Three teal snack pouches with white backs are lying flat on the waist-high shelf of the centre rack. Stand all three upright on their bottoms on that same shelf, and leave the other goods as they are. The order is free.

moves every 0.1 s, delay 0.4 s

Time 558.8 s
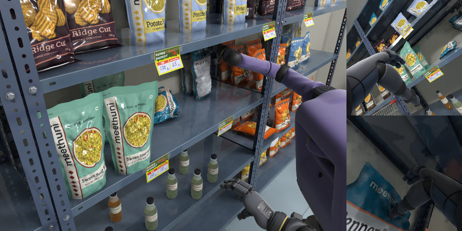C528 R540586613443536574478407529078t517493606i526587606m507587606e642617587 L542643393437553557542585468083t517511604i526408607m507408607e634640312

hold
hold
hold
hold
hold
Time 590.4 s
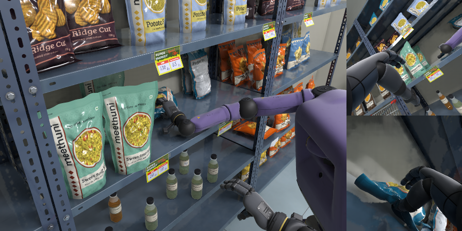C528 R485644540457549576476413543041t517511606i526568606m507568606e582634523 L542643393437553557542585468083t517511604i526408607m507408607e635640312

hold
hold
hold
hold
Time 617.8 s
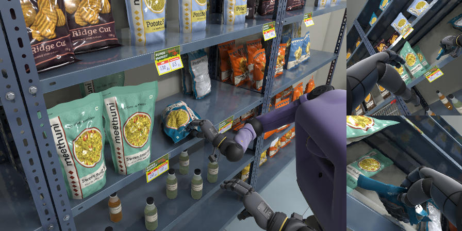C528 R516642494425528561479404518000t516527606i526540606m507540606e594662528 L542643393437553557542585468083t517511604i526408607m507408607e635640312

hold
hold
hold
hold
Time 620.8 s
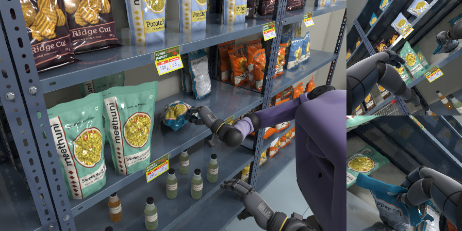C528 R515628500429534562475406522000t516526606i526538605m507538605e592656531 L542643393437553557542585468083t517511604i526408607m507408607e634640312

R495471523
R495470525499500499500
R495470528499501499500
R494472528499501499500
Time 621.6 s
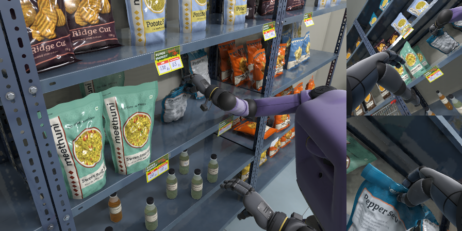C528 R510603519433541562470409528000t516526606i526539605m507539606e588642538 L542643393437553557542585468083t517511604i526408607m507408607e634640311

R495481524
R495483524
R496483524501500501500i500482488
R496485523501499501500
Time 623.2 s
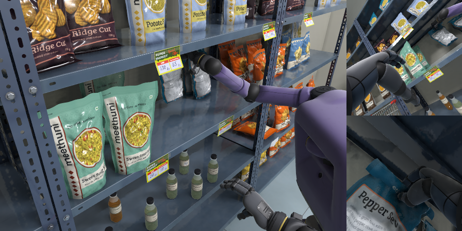C528 R501583562429537560472407525000t516530605i526542608m507542608e596630558 L542642393437553557542585468083t517511604i526408607m507408607e634640311

R493498511
R493498510
R493498510
R493498509t503528488
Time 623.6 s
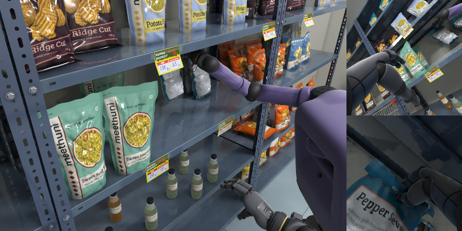C528 R499582569429536560472407523000t517529605i526542608m507542608e597630560 L542643393437553557542585468083t517511604i526408607m507408607e634640311

R495498508
R496498506
R498498505
R499498503
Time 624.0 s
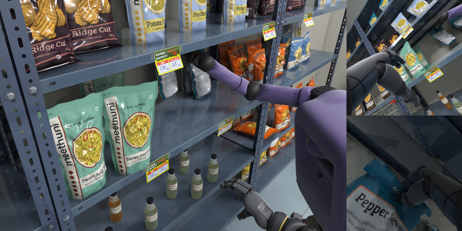C528 R495583574429536560472407524000t517529605i526542608m507542608e596628559 L542643393437553557542585468083t517511604i526408607m507408607e634640311

hold
Ri500479486
hold
hold
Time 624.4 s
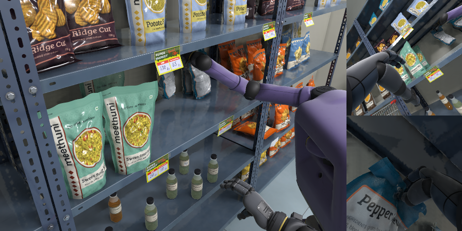C528 R492583577429536560472407523000t516530605i526543608m507543608e595627558 L542643393437553557542585468083t517511604i526408607m507408607e634640311

hold
hold
R502497499
hold
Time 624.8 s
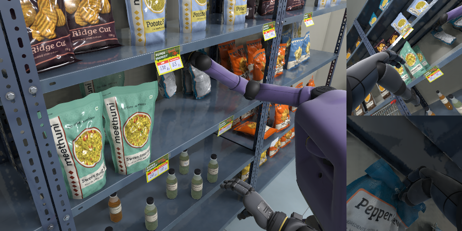C528 R492583577428536560472407523000t515531605i526543608m507543608e595627557 L542643393437553557542585468083t517511604i526408607m507408607e634640311

hold
hold
hold
hold
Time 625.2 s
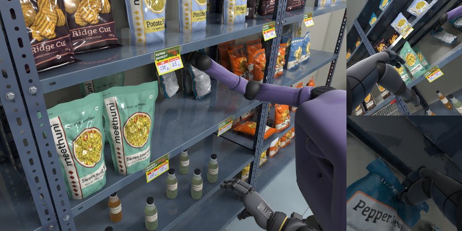C528 R492583577428536560472407524000t515530605i526542608m507542608e595627557 L542643393437553557542585468083t517511604i526408607m507408607e634640311

hold
hold
hold
Rt504529487i500482488
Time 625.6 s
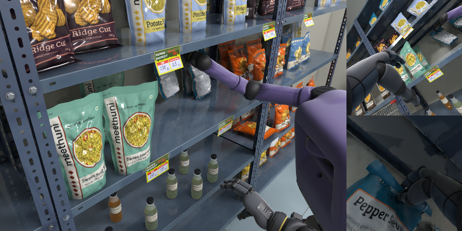C528 R492583577428536560472407523000t515529606i526542607m507542607e595627557 L542643393437553557542585468083t517511604i526408607m507408607e634640311

hold
hold
hold
hold
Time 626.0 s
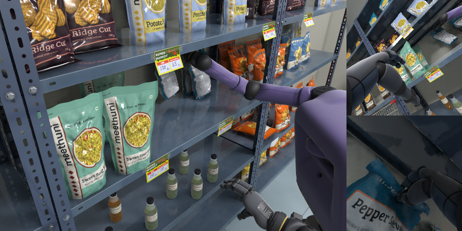C528 R492583577428536560472407523000t516528606i526540607m507540607e595627557 L542643393437553557542585468083t517511604i526408607m507408607e634640311

hold
hold
hold
hold
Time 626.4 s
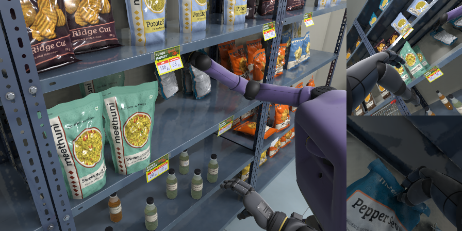C528 R492583577428536560472407523000t516527606i526540607m507540607e595627557 L542643393437553557542585468083t517511604i526408607m507408607e634640311

hold
hold
hold
hold
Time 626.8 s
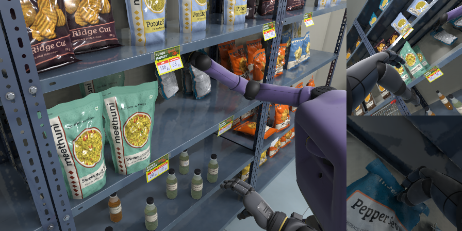C528 R492583577428536560472407523000t516527606i526540607m507540607e595627557 L542643393437553557542585468083t517511604i526408607m507408607e634640311

hold
hold
hold
hold
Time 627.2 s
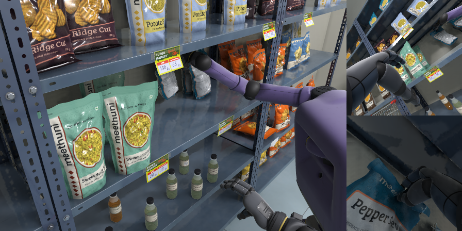C528 R492583577428536560472407523000t516527606i526540607m507540607e595627557 L542643393437553557542585468083t517511604i526408607m507408607e634640311

hold
hold
hold
hold
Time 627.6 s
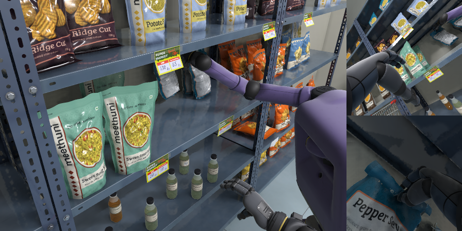C528 R492583577428536560472407524000t515527606i526540606m507540606e595627557 L542643393437553557542585468083t517511604i526408607m507408607e634640311

hold
hold
hold
hold
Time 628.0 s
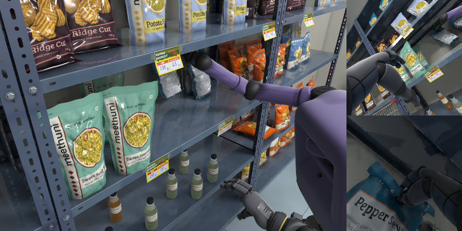C528 R492583577428536560472407524000t515527606i526539606m507539606e595627557 L542643393437553557542585468083t517511604i526408607m507408607e634640311

hold
hold
Ri500485490
Rt504532486m500493496
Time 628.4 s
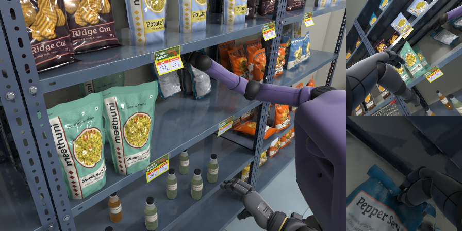C528 R492583577428536560472407523000t515527606i526539606m507539606e595627557 L542643393437553557542585468083t517511604i526408607m507408607e634640311

hold
hold
hold
hold
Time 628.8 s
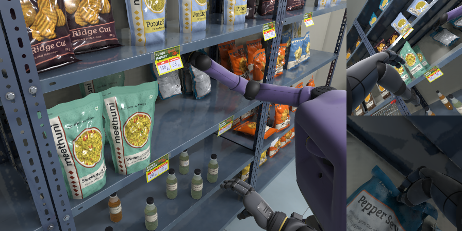C528 R492583577428536560472407523000t515525607i526537605m507537605e595627557 L542643393437553557542585468083t517511604i526408607m507408607e634640311

hold
hold
hold
hold
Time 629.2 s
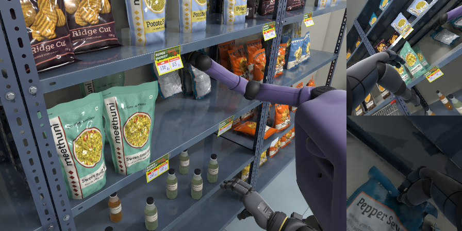C528 R492583577428536560472407523000t515526606i526538605m507538605e595627557 L542643393437553557542585468083t517511604i526408607m507408607e634640311

hold
hold
hold
hold
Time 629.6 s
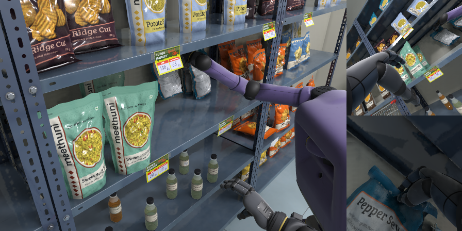C528 R492583577428536560472407523000t515526606i526538605m507538605e595627557 L542643393437553557542585468083t517511604i526408607m507408607e634640311

hold
hold
hold
hold
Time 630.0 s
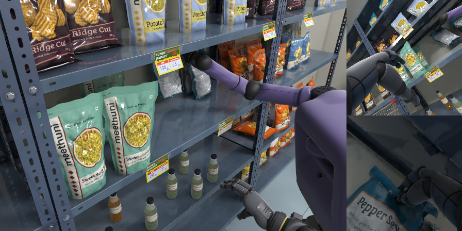C528 R492583577428536560472407523000t515527606i526538606m507538606e595627557 L542643393437553557542585468083t517511604i526408607m507408607e634640311

hold
hold
hold
hold
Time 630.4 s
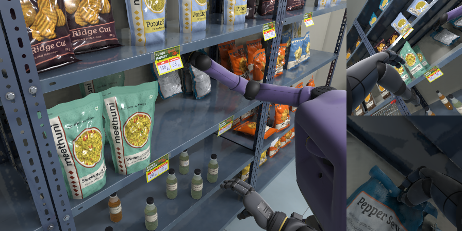C528 R492583577428536560472407523000t515527606i526538606m507538606e595627557 L542643393437553557542585468083t517511604i526408607m507408607e634640311

hold
hold
hold
hold
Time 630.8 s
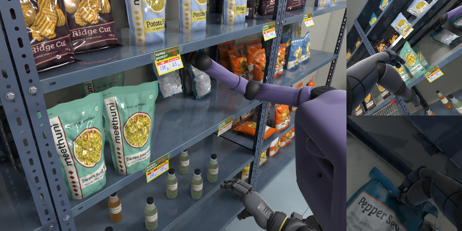C528 R492583577428536560472407523000t515527606i526538606m507538606e595627557 L542643393437553557542585468083t517511604i526408607m507408607e634640311

R501498500
R500499501
R499501502
R498502503499500499500
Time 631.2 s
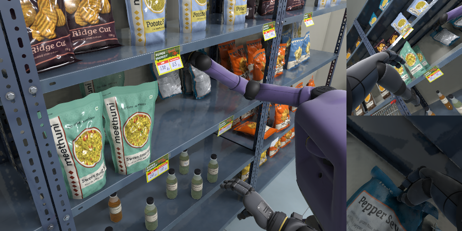C528 R492583577428536560472407523000t516527606i526538605m507538605e595627557 L542643393437553557542585468083t517511604i526408607m507408607e634640311

R497503504
R497502504499499499500
R498503504
R498503504499499499500
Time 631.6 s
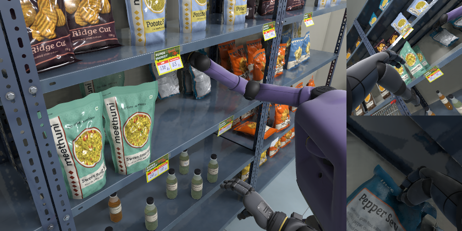C528 R491584578429537560472407524000t517527606i526539606m507539606e595627557 L542643393437553557542585468083t517511604i526408607m507408607e634640311

R498504503499499498500
R499503502e499496499
R501502501499500499500
R502502501499500499500
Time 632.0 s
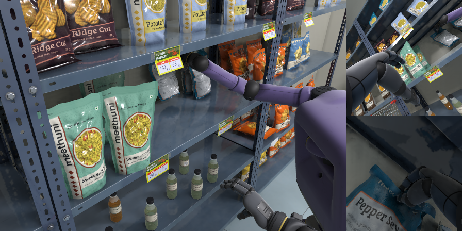C528 R489587579429539558470408525000t515526606i526538605m507538606e595627556 L542643393437553557542585468083t517511604i526408607m507408607e634640311

R501503500499499499500
R501504500499499499500
R502503500499500499500
R502503500499500498500
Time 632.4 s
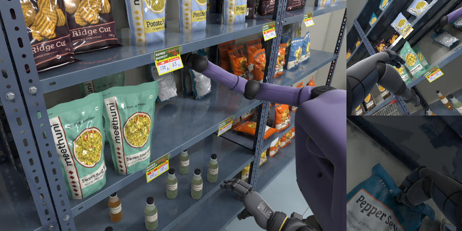C528 R488589580429541557468409526000t516526606i526538605m507538605e595626557 L542643393437553557542585468083t517511604i526408607m507408607e635640311

R501502500
R501502500500499499500
R501502500
R502501500500500499500
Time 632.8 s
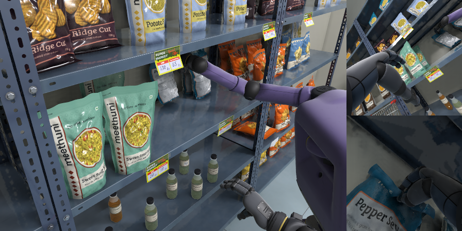C528 R488591581429543556466410527000t515526606i526538605m507538605e595627557 L542643393437553557542585468083t517511604i526408607m507408607e635640312

R502500500
hold
R502499500499500500500
hold
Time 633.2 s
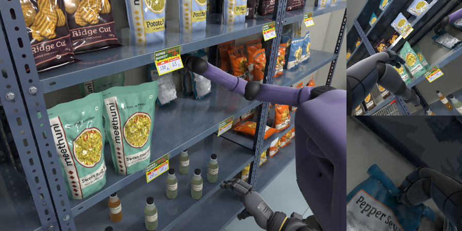C528 R487594581429545555465411527000t516526606i526538606m507538606e595628557 L542643393437553557542585468083t517511604i526408607m507408607e635640312

hold
R502497499
hold
hold
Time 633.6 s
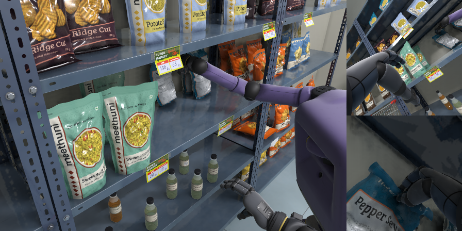C528 R488594581430546555464411528000t516525607i526538606m507538606e595628557 L542643393437553557542585468083t517511604i526408607m507408607e635640312

hold
hold
hold
hold
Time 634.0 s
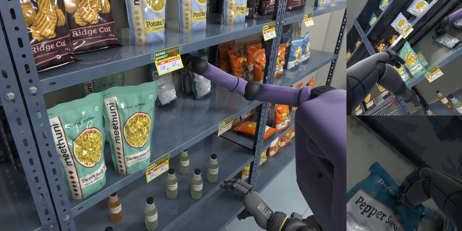C528 R488594581430546555464411528000t516526606i526538606m507538606e595628557 L542643393437553557542585468083t517511604i526408607m507408607e635640312

hold
hold
hold
hold
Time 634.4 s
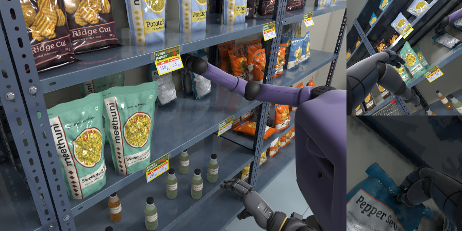C528 R488594581430546555464411528000t516527606i526539606m507539606e595628557 L542643393437553557542585468083t517511604i526408607m507408607e635640312

hold
hold
hold
hold
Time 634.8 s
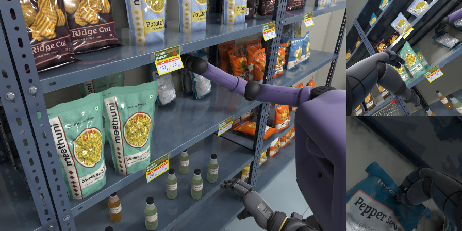C528 R488594581430546555464411528000t517526606i526539606m507539606e595628557 L542643393437553557542585468083t517511604i526408607m507408607e635640312

hold
hold
hold
hold
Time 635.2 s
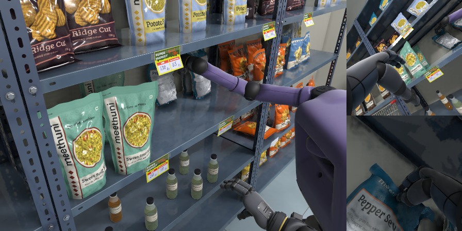C528 R488594581430546555464411528000t518527606i526539606m507539606e595628557 L542643393437553557542585468083t517511604i526408607m507408607e635640312

hold
hold
hold
hold
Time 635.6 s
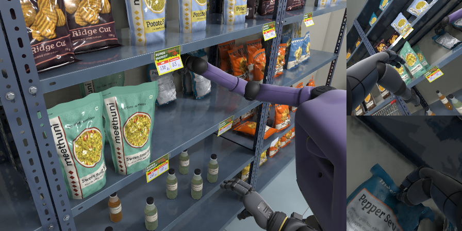C528 R488594581430546555464411528000t518528606i526540607m507540607e595628557 L542643393437553557542585468083t517511604i526408607m507408607e635640312

hold
hold
R503498500
R504499501500500499500t502527488i500481487
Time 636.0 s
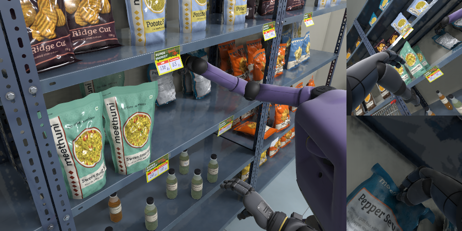C528 R488594581430546555464411528000t518528606i526540607m507540607e595628557 L542643393437553557542585468083t517511604i526408607m507408607e635640312

R505499502499500499500
R505500502498500498500
R506501503498500497500
R506501503498500497500i500479486
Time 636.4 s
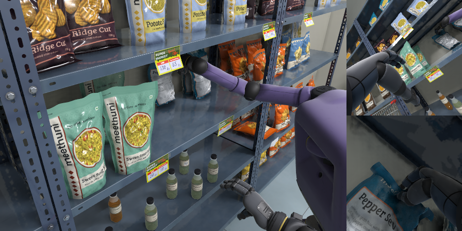C528 R488594581430546555464411528000t519531605i526542608m507542608e596628557 L542643393437553557542585468083t517511604i526408607m507408607e635640312

R506502503498500497500t502524489
R505502502498500497500
R504502502498500498500
R504502502498500498500
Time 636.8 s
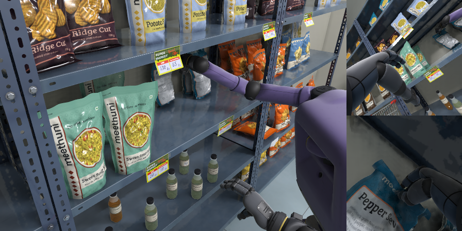C528 R490595582432550553461413531000t518533604i526544609m507544609e597628559 L542643393437553557542585468083t517511604i526408607m507408607e635640312

R503504502498500497500
R503505501498500497500
R503505501497500496500
R503506502497500496500
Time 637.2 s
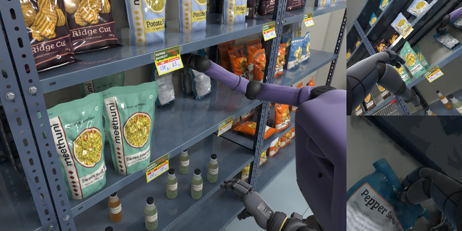C528 R491597583433554551458416533000t519532605i526543608m507543608e598628560 L542643393437553557542585468083t517511604i526408607m507408607e635640312

R502505502498500497500
R502506502498500497500
R502505501498500497500
R502505501498501498500
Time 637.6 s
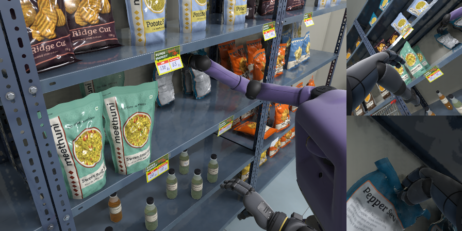C528 R492599583436559549453419537000t519532605i526543608m507543608e598628561 L542643393437553557542585468083t517511604i526408607m507408607e634640312

R501504502
R501504501499500498500
R501503501
hold
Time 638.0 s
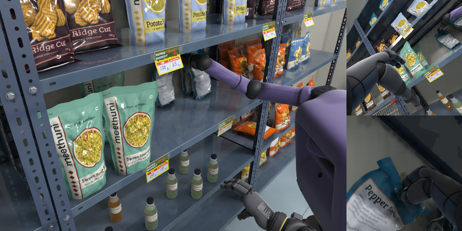C528 R493601584438563547450422539000t519531605i526543608m507543608e598627561 L542643393437553557542585468083t517511604i526408607m507408607e634640312

hold
hold
hold
hold
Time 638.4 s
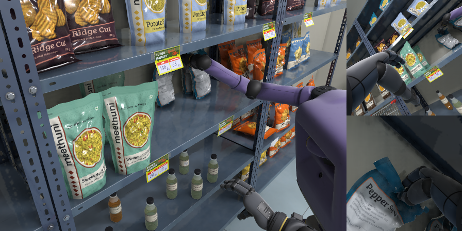C528 R493602584439564547449423540000t517531605i526544608m507544608e598627561 L542643393437553557542585468083t517511604i526408607m507408607e634640312

hold
hold
hold
hold
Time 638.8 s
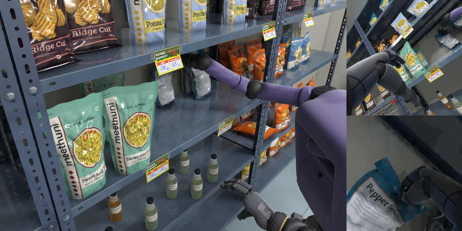C528 R493602584439564547449423540000t517532605i526544609m507544609e598627561 L542643393437553557542585468083t517511604i526408607m507408607e634640312

hold
hold
hold
hold
